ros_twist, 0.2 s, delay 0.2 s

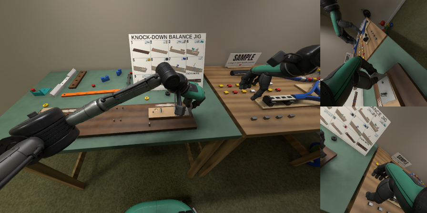R 472 -390 154, 0 0 -100, 100 -1 0, 52, tips 15 13 124, 21 80 125, 4 80 125, -12 81 122, -28 83 110. L 481 -174 82, 31 -7 -95, -3 100 -8, 0, tips 14 -40 124, 23 -51 125, 7 -53 125, -10 -43 56, -22 -42 51. Base. Head -5 38. Camera 146 -8 434, 69 -7 -72, -9 -100 1

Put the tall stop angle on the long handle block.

right_twist: {linear: {x: 0.000, y: 0.000, z: 0.000}, angular: {x: 0.00, y: 0.00, z: 0.00}}
right_gripper: {position: 0.052}
right_thumb: {thumb_x: 0.000, thumb_y: 0.000, thumb_z: 0.000}
right_index: {index_x: 0.000, index_y: 0.000, index_z: 0.000}
right_middle: {middle_x: 0.000, middle_y: 0.000, middle_z: 0.000}
right_ring: {ring_x: 0.000, ring_y: 0.000, ring_z: 0.000}
right_little: {little_x: 0.000, little_y: 0.000, little_z: 0.000}
left_twist: {linear: {x: 0.000, y: 0.000, z: 0.000}, angular: {x: 0.00, y: 0.00, z: 0.00}}
left_gripper: {position: 0.003}
left_thumb: {thumb_x: -0.001, thumb_y: 0.011, thumb_z: 0.000}
left_index: {index_x: 0.000, index_y: -0.010, index_z: 0.001}
left_middle: {middle_x: 0.001, middle_y: -0.010, middle_z: 0.001}
left_ring: {ring_x: 0.000, ring_y: 0.000, ring_z: 0.000}
left_little: {little_x: 0.000, little_y: 0.000, little_z: 0.000}
cmd_vel: {linear: {x: 0.000, y: 0.000}, angular: {z: 0.00}}
head: {pan: 0.00, tilt: 0.00}
